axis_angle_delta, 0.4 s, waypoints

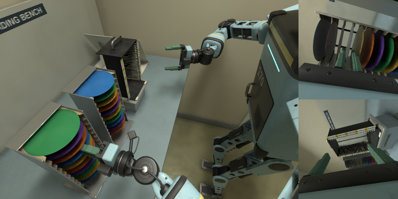R 505 -141 260, 93 37 0, 0 -1 -100, 110. L 636 419 258, 100 -1 1, 1 0 -100, 16. Base. Camera 361 543 694, 24 -64 -73, -95 -31 -4

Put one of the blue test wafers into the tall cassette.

right position: 0.0 0.0 0.0
left rotation: -0.28 0.96 -0.07 0.2; gripper: 0.0
base: 0.0 0.0 0.0
